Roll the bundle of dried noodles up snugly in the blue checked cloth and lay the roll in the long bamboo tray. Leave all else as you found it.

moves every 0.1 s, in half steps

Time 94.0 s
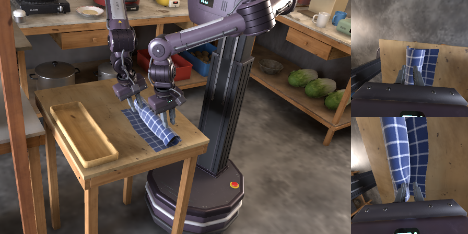C533 R484687548530594518420535451018e451587600 L514681518520597513417524449018e564575507

R502500502 L513508508
L507504505
hold
hold
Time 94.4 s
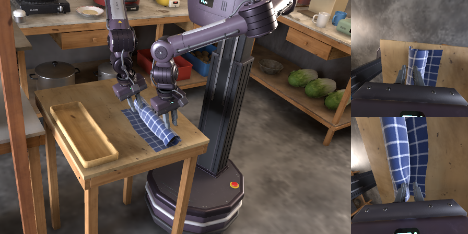C533 R484687548530594518420535451018e451587600 L516682518520597513417524449018e565576507

hold
L502500500
L504502501
L504502503
L502502502
hold
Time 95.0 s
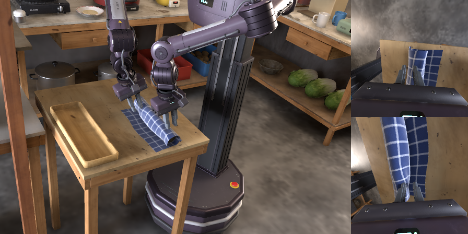C533 R484687548530594518420535451018e451587600 L516683518520597513417524449018e565576507

hold
hold
R502492502
R502486502497500504500 L504502503
R502480502497500506500
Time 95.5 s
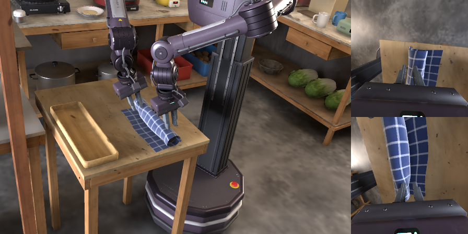C533 R484685548528594517419533451018e450586601 L516683518520597513417524449018e565576507

R505476505497498506500
R513476508495498507500 L502500502
R520478512494500509500
R528486517494500509500
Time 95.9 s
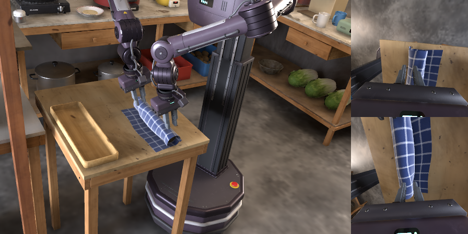C533 R487681550522597514418526449018e448584603 L516683518520597513417524449018e565576507

R533494520495500507500
R531502520
R524508516 L502502502
R516510511
